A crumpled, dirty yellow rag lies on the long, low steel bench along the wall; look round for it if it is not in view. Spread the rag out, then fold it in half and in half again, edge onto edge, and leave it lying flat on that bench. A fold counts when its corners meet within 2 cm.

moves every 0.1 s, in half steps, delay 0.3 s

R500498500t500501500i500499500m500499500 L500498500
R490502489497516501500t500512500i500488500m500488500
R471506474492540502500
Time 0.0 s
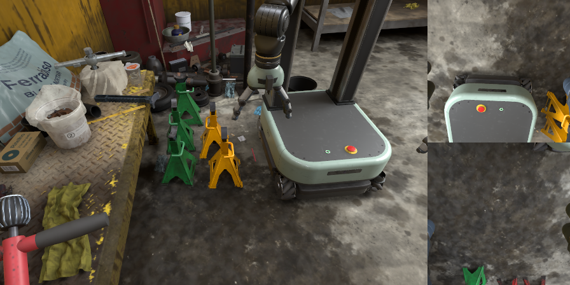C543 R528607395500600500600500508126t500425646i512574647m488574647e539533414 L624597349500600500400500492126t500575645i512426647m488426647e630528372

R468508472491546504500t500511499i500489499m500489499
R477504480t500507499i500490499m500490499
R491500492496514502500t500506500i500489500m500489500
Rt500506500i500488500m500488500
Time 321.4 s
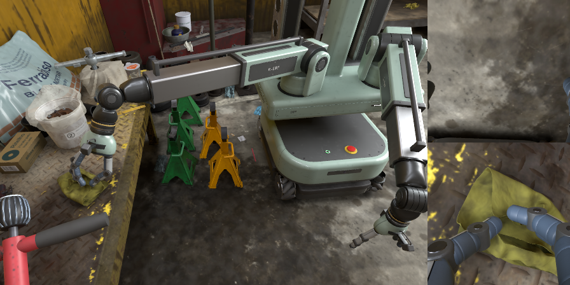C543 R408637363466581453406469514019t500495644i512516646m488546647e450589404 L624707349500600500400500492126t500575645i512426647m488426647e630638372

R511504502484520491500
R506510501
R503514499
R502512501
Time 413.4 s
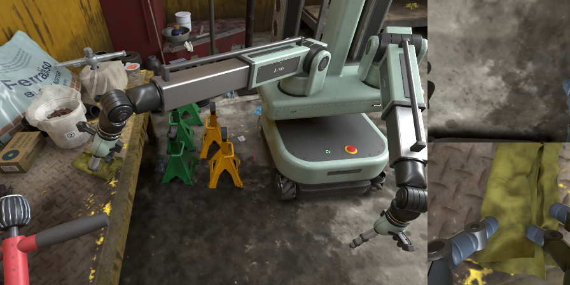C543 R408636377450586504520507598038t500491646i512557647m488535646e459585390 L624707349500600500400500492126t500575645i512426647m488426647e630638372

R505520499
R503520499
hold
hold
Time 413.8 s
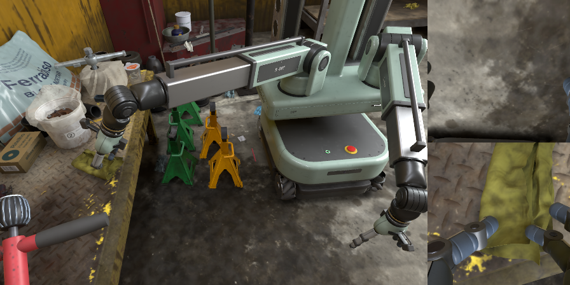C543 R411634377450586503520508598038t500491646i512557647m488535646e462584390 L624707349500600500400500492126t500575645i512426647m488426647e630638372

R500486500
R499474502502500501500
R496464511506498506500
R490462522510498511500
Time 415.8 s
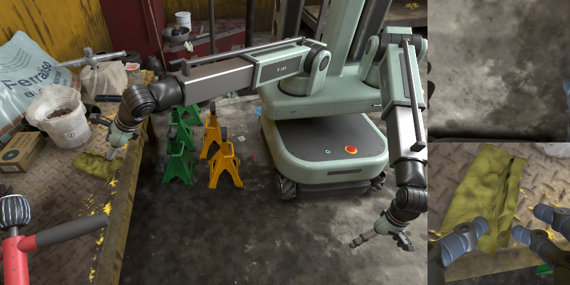C543 R417629386440579516499479598032t500481646i512540647m488520647e472584391 L624707349500600500400500492126t500575645i512426647m488426647e630638372

R544506512531474499500i500488500
R532504509522480499500t500502499i500500499m500498499
Rt500507498i500499499m500495499
Rt500501500i500499500m500499500
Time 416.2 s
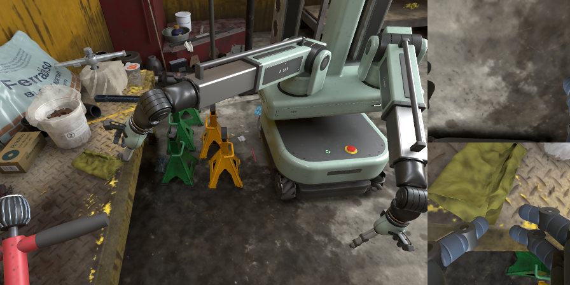C543 R424631388438576520483462591024t500481646i512526647m488518647e480587392 L624707349500600500400500492126t500575645i512426647m488426647e630638372

Rt500503499i500494499m500498499
Rt500496501i500494501m500503501
hold
hold
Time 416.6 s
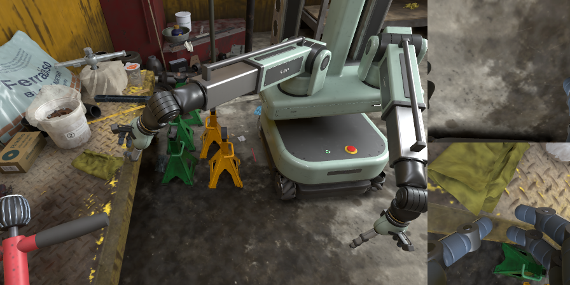C543 R427631389437575522476455586018t500484645i512523646m488515646e484588392 L624707349500600500400500492126t500575645i512426647m488426647e630638372

R500506500i500499500
R502516501
R502524501
R502526501
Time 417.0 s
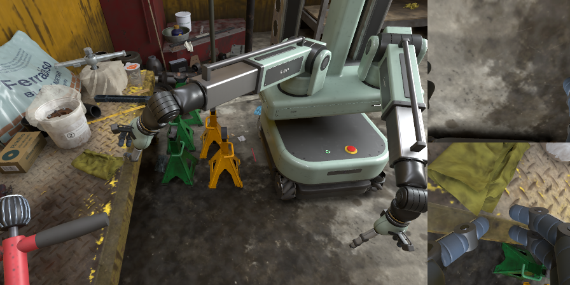C543 R427631389437575522476455586019t500481645i512518647m488518647e484588392 L624707349500600500400500492126t500575645i512426647m488426647e630638372

R500528500
R500526500
R501518498
hold
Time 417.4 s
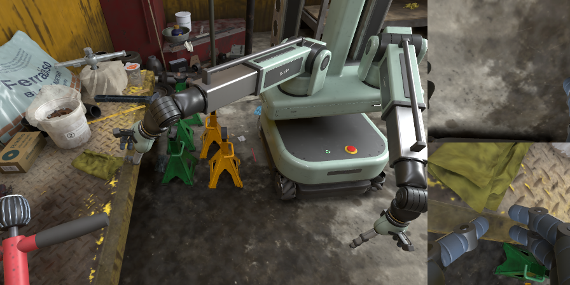C543 R427635389437575522477455586019t500481645i512518647m488518647e484591392 L624707349500600500400500492126t500575645i512426647m488426647e630638372

hold
hold
hold
R493498500499502502500
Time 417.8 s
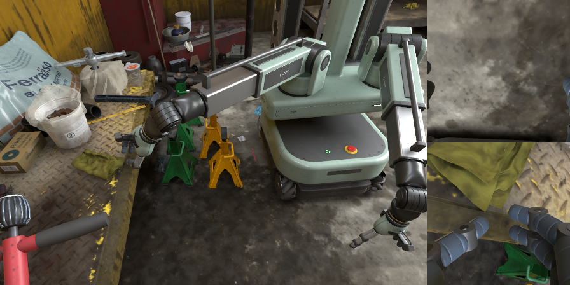C543 R427639389437575522477455586019t500481645i512518647m488518647e484594392 L624707349500600500400500492126t500575645i512426647m488426647e630638372

R487498499497502501500
R481496496
R481494493
R482492492
R483492493496500502500
R483492493494502503500
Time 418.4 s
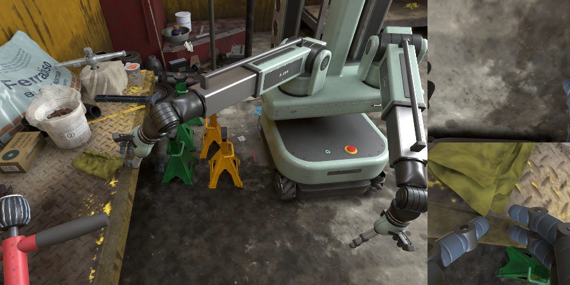C543 R426639388437575521477456587019t500481645i512518647m488518647e483595392 L624707349500600500400500492126t500575645i512426647m488426647e630638372

R484492495491502504500t500498501
R489492498
hold
hold
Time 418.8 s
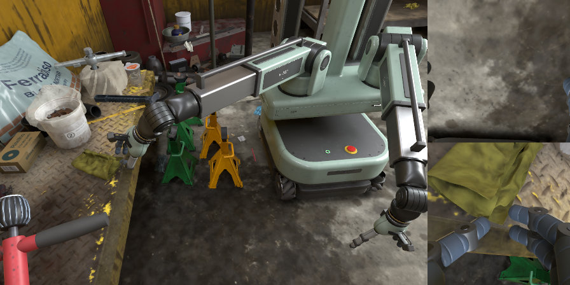C543 R423638387437575520478457588018t500482645i512518647m488518647e480594391 L624707349500600500400500492126t500575645i512426647m488426647e630638372

hold
R499496497511478497500
R496494495524458495500
R495494497532442493500
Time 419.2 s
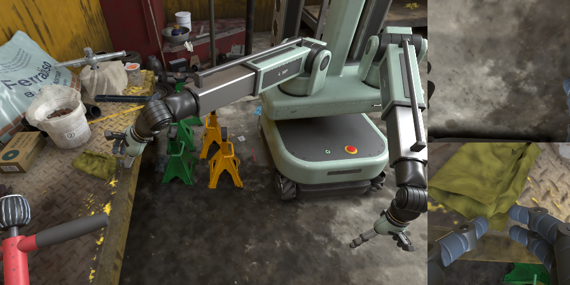C543 R421637387436575518479460589020t500481646i512518647m488518647e479593392 L624707349500600500400500492126t500575645i512426647m488426647e630638372

R493492496534434494500
R495494497531426495500
R493494496525418496500
R493496496521412496500
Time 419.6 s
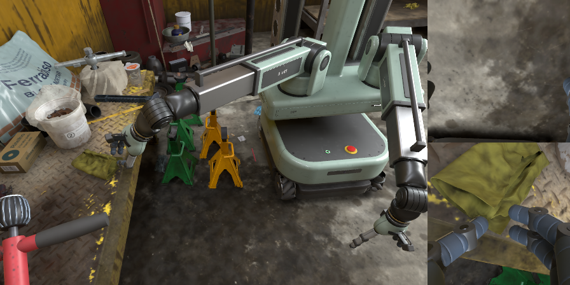C543 R421637386435574514462452579020t500481646i512518647m488518647e480593393 L624707349500600500400500492126t500575645i512426647m488426647e630638372

R493496496516410496500
R493496496509412496500
R495496497503414495500
R495496497498416492500
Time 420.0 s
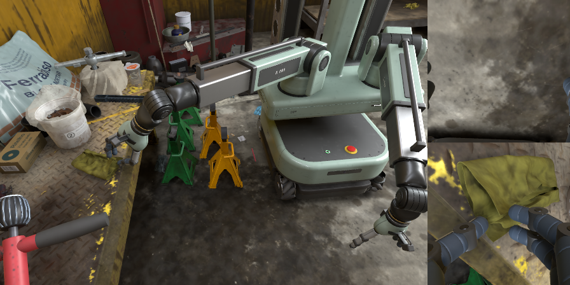C543 R419636385435576496432443546020t500481646i512518647m488518647e480592402 L624707349500600500400500492126t500575645i512426647m488426647e630638372

R494496499493420489500
R491498499483438478500
R490500501474458469500
R492500502477478472500
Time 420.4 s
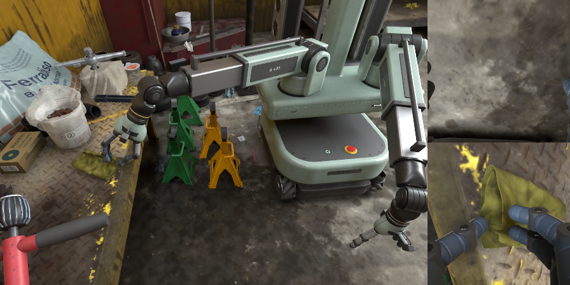C543 R419636384446578469417445505020t500481646i512518647m488518647e473591415 L624707349500600500400500492126t500575645i512426647m488426647e630638372

hold
hold
hold
hold
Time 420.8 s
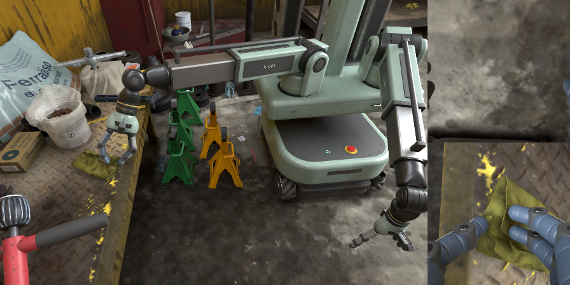C543 R418637383469579448411456486020t500481646i512518647m488518647e460590425 L624707349500600500400500492126t500575645i512426647m488426647e630638372

R500498500495498488500
R499500502490496478500
R497500501492498479500
hold
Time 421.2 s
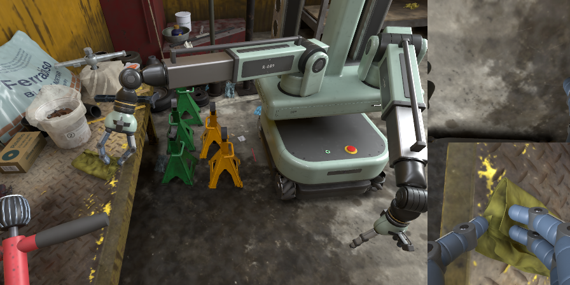C543 R418637383472579445410458486020t500481646i512518647m488518647e458591426 L624707349500600500400500492126t500575645i512426647m488426647e630638372

hold
hold
hold
R500498500499496502500t500506500i500495500m500495500
